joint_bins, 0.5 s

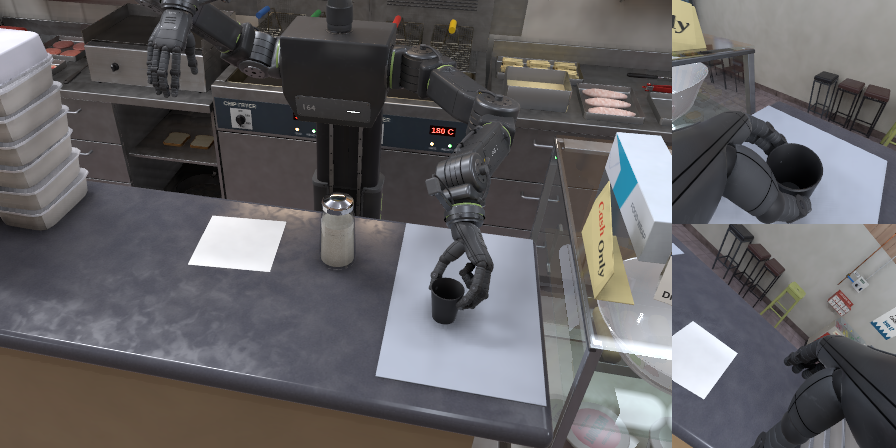R joints 142 36 -110 81 -76 81 -138, 554 -181 1472, 0 0 -100, 100 0 0, 81, tips 13 -10 103, 18 89 104, 3 89 105, -11 90 102, -24 88 86. L joints 91 39 -83 56 55 -49 97, 780 331 1261, 58 -41 -71, -58 -82 0, 42, tips 13 -12 104, 20 -67 105, 5 -66 105, -9 -36 47, -18 -35 43. Torso joints 879. Camera 1473 297 1900, -78 -17 -60, -21 98 1

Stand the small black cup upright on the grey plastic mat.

128 128 128 128 128 128 128 255 128 128 128 128 128 128 128 128 128 128 128 128 128 128 128 128 128 128 128 128 128 128 165 128 136 128 128 121 128 128 120 128 128 128 129 128 129 129 128
